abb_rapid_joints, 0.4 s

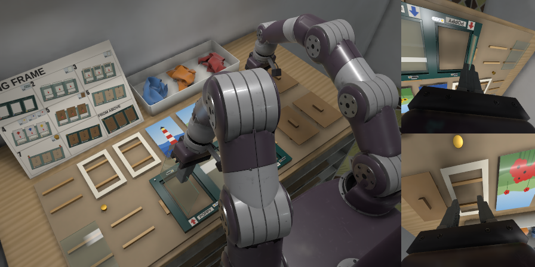R joints 13 48 13 63 2 49 -15, 596 -306 66, 13 0 -99, -1 100 0, 42. L joints -21 18 6 122 -31 43 46, 376 149 126, 5 35 -93, -3 94 35, 1. Torso joints 655. Base. Camera -20 348 849, 53 -35 -78, -57 -82 -2
T_ROB_R: MoveAbsJ [13.1,48.5,12.6,62.7,2.4,48.9,-15.3], vmax, fine, tool0;
T_ROB_R: g_MoveTo 41.7;
T_ROB_L: MoveAbsJ [-21.3,18.1,5.6,122.3,-30.6,43.1,46.5], vmax, fine, tool0;
T_ROB_L: g_MoveTo 1.2;
Set_torso [655.5];
Set_base [0.0,0.0,0.0];

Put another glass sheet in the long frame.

T_ROB_L: MoveAbsJ [-20.6,18.5,7.0,123.2,-31.8,40.1,47.8], vmax, fine, tool0;
T_ROB_L: g_MoveTo 0.0;
